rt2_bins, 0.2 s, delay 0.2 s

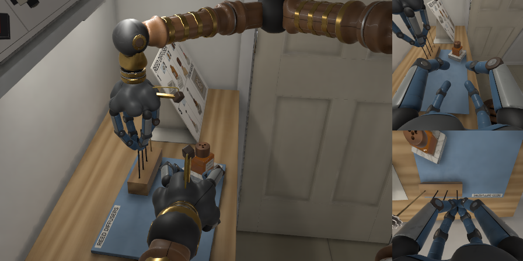R 703 -195 175, 0 0 -100, 58 82 0, 1, tips 0 -11 179, 10 -1 180, 0 9 180, -10 0 180. L 503 -59 186, 21 -89 -41, -62 -44 65, 60, tips 0 40 179, 40 0 179, 0 -40 179, -40 0 179. Camera 269 619 787, 27 -80 -53, -94 -33 2

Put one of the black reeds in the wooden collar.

0 128 128 130 128 128 128 255 128 128 128 128 128 128 128 128 128 128 128 128 128 128 128 128 128 128 176 128 128 128 128 128 128 128 128 128 128 128 128
